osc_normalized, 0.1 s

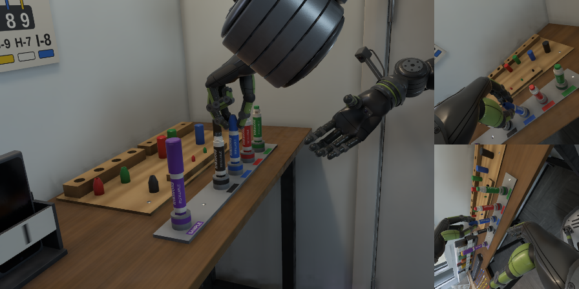R 232 114 839, -6 100 8, 61 10 -79, 96, tips 15 -12 123, 21 106 124, 4 106 125, -13 107 122, -28 104 102. L 358 242 851, 0 0 -100, -96 -28 0, 9, tips 17 -35 124, 24 -59 125, 5 -59 125, -10 -43 56, -22 -41 51. Camera -160 775 1045, 70 -65 -30, -70 -71 -6

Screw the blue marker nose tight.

[0.000, 0.000, 0.000, 0.000, 0.000, 0.000, -1.00, 0.000, 0.000, 0.000, 0.000, 0.000, 0.000, 0.000, 0.000, 0.000, 0.000, 0.000, 0.000, 0.000, 0.000, 0.000, 0.000, 0.000, 0.000, 0.000, 0.000, -0.011, 1.00, 0.000, 0.000, 0.000, 0.000, 0.000, 0.000, 0.000, 0.000, 0.000, 0.000, 0.000, 0.000, 0.000, 0.000, 0.000]
